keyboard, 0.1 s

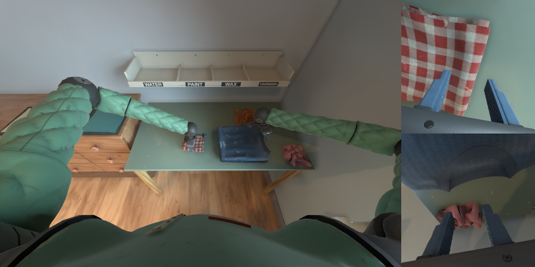R 428 694 519, 47 88 0, 0 0 100, 41. L -61 815 506, 0 100 4, -13 4 -99, 50. Base. Head 0 52. Camera 1621, 0 79 61, 100 0 0

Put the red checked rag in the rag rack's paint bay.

L> f3
